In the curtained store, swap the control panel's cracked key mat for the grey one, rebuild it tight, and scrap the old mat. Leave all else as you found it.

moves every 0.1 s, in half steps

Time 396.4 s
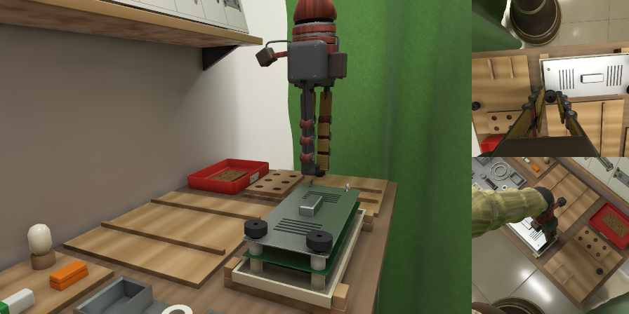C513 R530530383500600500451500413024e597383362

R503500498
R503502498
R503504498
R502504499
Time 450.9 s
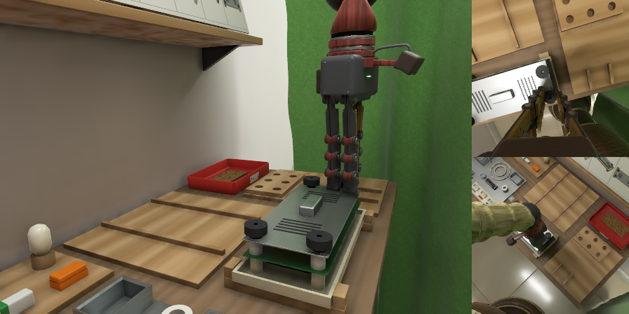C513 R542536377501600500566500576024e601382360

R501496497501546502500
R501496497500574500500
R501496497500600500500
R501496497500590500500
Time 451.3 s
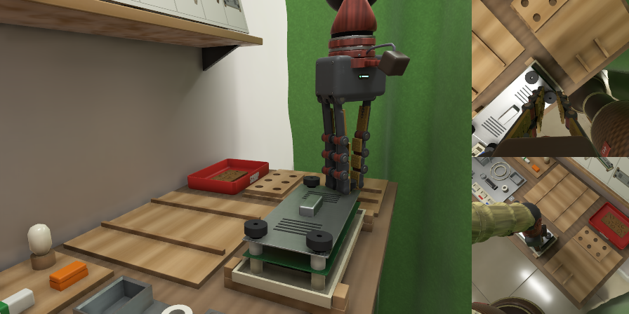C513 R542536377501600500595499531024e601382360

R501496497501562502500
R501496497501546502500
R501496497501542502500
R501496497500542500500
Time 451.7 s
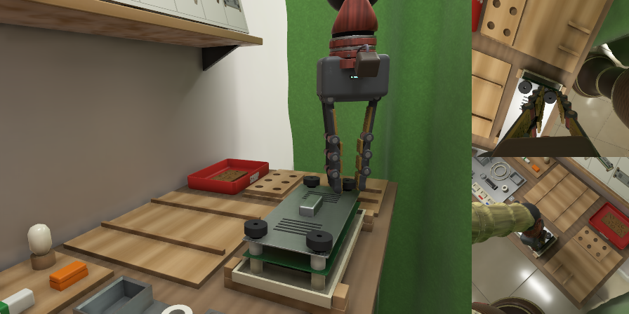C513 R542536377500600500600500492024e601382360

R501496497500546500500
R501496497500574500500
R501496497501600502500
R501496497501590502500
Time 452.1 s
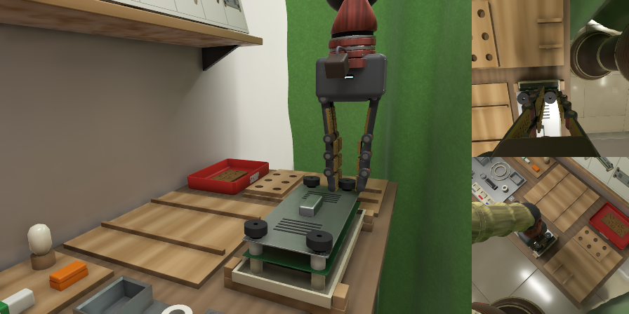C513 R542536377500600500583500445024e601382360

R499496498501562502500
R499496498500546500500
R499496498500542500500
R499496498501542502500
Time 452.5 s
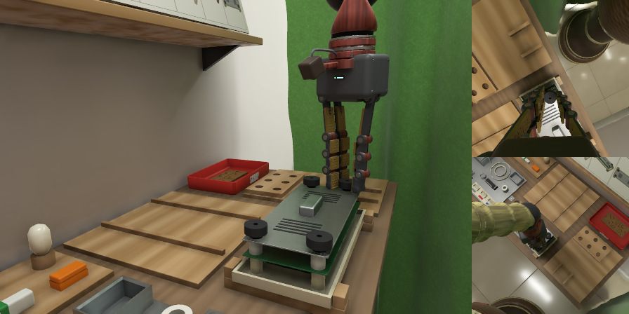C513 R542536377501600500556500417024e601382360

R499496498501546502500
R499496498501574502500
R499496498501598502500
R500496500501574502500
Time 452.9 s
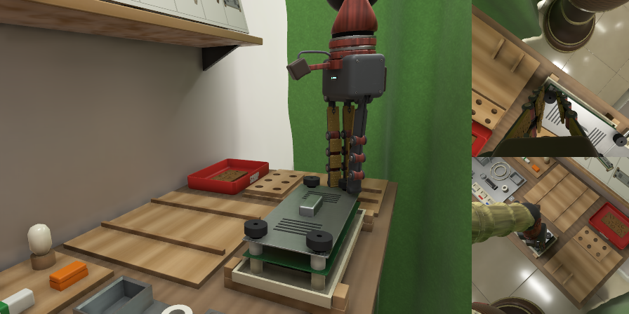C513 R542536377500600500509500400024e601382360

hold
hold
R500496500500500500500
hold
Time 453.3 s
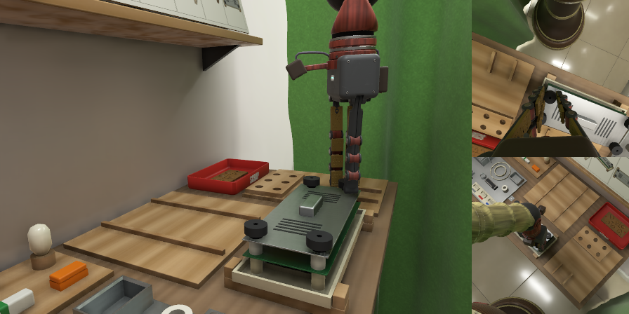C513 R542536377500600500496500400024e601382360

hold
R500496500501498502509
R500496500501494502500
R500496500501486502500
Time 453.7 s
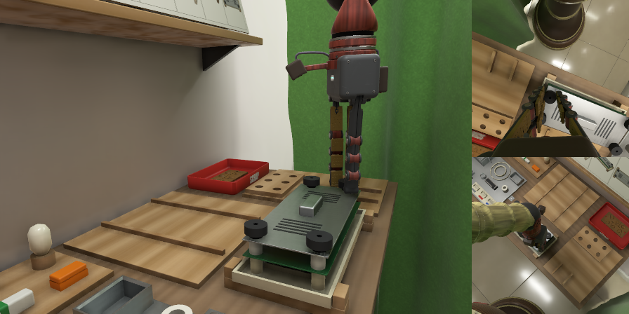C513 R542536376500600500497500400024e601382360

R500496500500470500500
R500496500498432501500
R503496498498396501500
R504496500498378501500
